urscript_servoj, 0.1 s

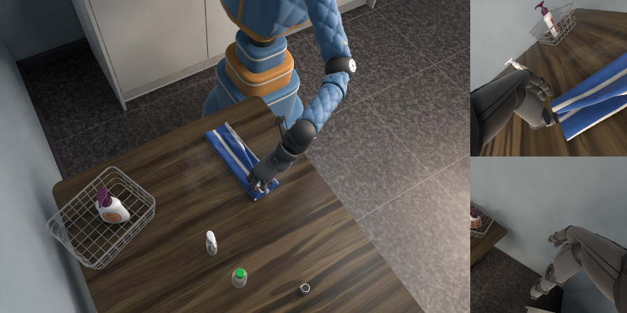R joints 113 -19 -32 38 25 -107 36, 596 52 1327, 0 0 -100, 100 0 0, 96, tips 17 -13 122, 29 106 123, 6 107 125, -18 107 121. L joints -4 44 33 85 56 -66 -24, 403 634 823, 0 0 -100, -100 -9 0, 40, tips 17 -18 123, 26 -75 125, 6 -75 124, -13 -40 67. Torso joints 368. Camera 765 1052 1905, -27 -42 -87, -87 50 2
servoj([1.9649, -0.3354, -0.5503, 0.6687, 0.4289, -1.8617, 0.6296]) # right
rq_move(0) # right
set_thumb([0.017, -0.013, 0.122]) # right
set_index([0.029, 0.106, 0.123]) # right
set_middle([0.006, 0.107, 0.125]) # right
set_ring([-0.018, 0.107, 0.121]) # right
servoj([-0.0754, 0.7645, 0.5759, 1.4815, 0.9843, -1.1503, -0.4157]) # left
rq_move(147) # left
set_thumb([0.017, -0.018, 0.123]) # left
set_index([0.026, -0.075, 0.125]) # left
set_middle([0.006, -0.075, 0.124]) # left
set_ring([-0.013, -0.040, 0.067]) # left
set_torso([0.368])

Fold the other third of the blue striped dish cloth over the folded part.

servoj([1.9656, -0.3360, -0.5503, 0.6675, 0.4288, -1.8610, 0.6294]) # right
servoj([-0.0566, 0.7294, 0.5443, 1.4373, 0.9337, -1.0898, -0.3987]) # left
rq_move(172) # left
set_thumb([0.017, -0.023, 0.124]) # left
set_index([0.026, -0.070, 0.125]) # left
set_middle([0.006, -0.071, 0.125]) # left
